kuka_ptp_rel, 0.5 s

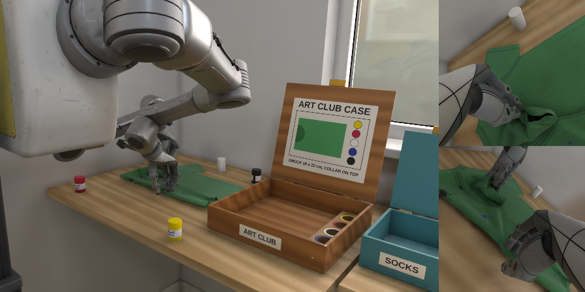R joints 78 -2 -94 72 -142 69 -84, 515 222 29, 0 0 -100, 98 17 1, 23, tips 15 31 134, 25 70 135, 6 70 136, -11 70 132. L joints 27 26 -10 84 25 -89 20, 650 365 43, -34 -4 -94, -94 -9 34, 0, tips 17 -44 135, 27 -53 136, 3 -53 136, -11 -51 131. Torso joints 790. Base. Camera -254 -667 471, 74 62 -25, 65 -76 2

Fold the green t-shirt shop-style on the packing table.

R: PTP_REL {A1 -1.72, A2 0.19, A3 1.57, A4 0.61, A5 -1.88, A6 1.32, A7 -0.97}
R: GRIP(22.4)
L: PTP_REL {A1 -0.40, A2 -0.24, A3 -0.28, A4 -0.01, A5 0.07, A6 -0.87, A7 0.15}
